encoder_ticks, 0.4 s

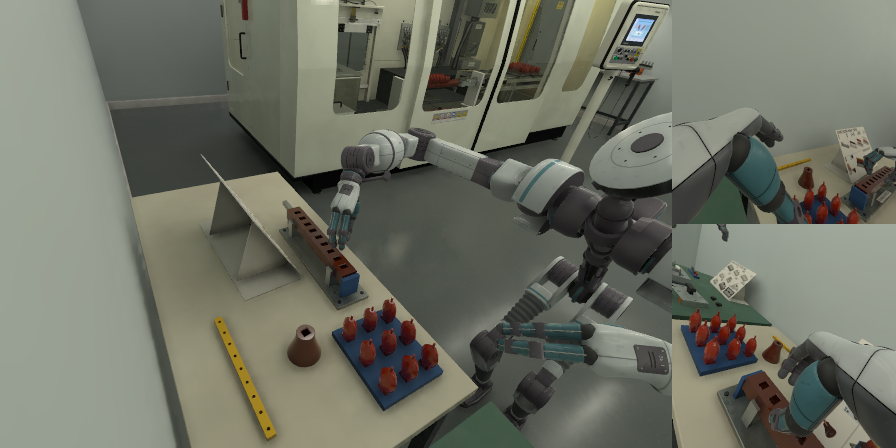R joints 90 86 -47 109 108 -48 -13, 696 -432 146, 18 24 -95, 83 49 28, 50, tips 21 23 153, 34 94 155, 9 93 155. L joints 86 38 -14 118 76 -71 44, 711 102 321, 8 -76 -65, -89 24 -39, 119, tips 21 14 152, 30 -130 154, 6 -130 154. Torso joints 311. Base. Camera 1212 187 769, -50 -64 -58, -82 56 9
3077,3031,1510,3287,3272,1506,1901,50,21,23,153,34,94,155,9,93,155,3021,2479,1886,3392,2915,1239,2543,119,21,14,152,30,-130,154,6,-130,154,311,0,0,2048

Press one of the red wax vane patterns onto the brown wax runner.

3157,2981,1464,3355,3215,1470,1826,51,22,22,153,34,93,154,9,94,155,3022,2478,1886,3391,2915,1239,2543,119,21,13,152,30,-130,154,6,-130,154,311,0,0,2048
